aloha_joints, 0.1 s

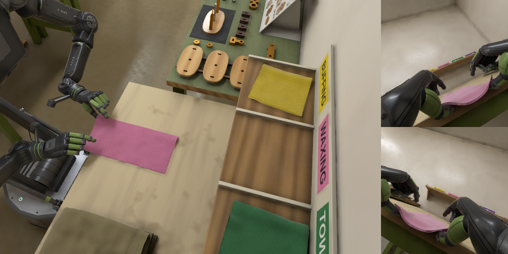R joints 47 43 -115 116 -74 -79 127, 400 -70 27, 79 40 -46, 48 7 88, 25, tips 15 19 124, 15 74 126, 7 44 74, -10 41 66, -21 40 60. L joints 28 42 -91 114 -80 -65 121, 400 44 27, 79 -41 -46, -48 7 -88, 25, tips 15 -19 124, 15 -74 125, 6 -44 74, -10 -40 66, -22 -39 60. Torso joints 383. Base. Camera 846 -497 896, -12 56 -82, 96 26 4
[0.491, 0.738, -1.592, 1.998, -1.400, -1.134, 2.113, 0.26, 0.015, -0.019, 0.124, 0.015, -0.074, 0.125, 0.006, -0.044, 0.074, -0.010, -0.040, 0.066, -0.022, -0.039, 0.060, 0.824, 0.758, -2.004, 2.020, -1.295, -1.385, 2.220, 0.26, 0.015, 0.019, 0.124, 0.015, 0.074, 0.126, 0.007, 0.044, 0.074, -0.010, 0.041, 0.066, -0.021, 0.040, 0.060, 0.383, 0.000, 0.000, 0.000]

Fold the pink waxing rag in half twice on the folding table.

[0.491, 0.737, -1.592, 1.997, -1.402, -1.135, 2.113, 0.24, 0.015, -0.022, 0.124, 0.015, -0.073, 0.126, 0.006, -0.044, 0.074, -0.010, -0.040, 0.066, -0.022, -0.039, 0.060, 0.824, 0.758, -2.003, 2.020, -1.296, -1.385, 2.220, 0.24, 0.015, 0.021, 0.125, 0.015, 0.071, 0.126, 0.007, 0.044, 0.074, -0.010, 0.040, 0.066, -0.021, 0.039, 0.060, 0.383, 0.000, 0.000, 0.000]
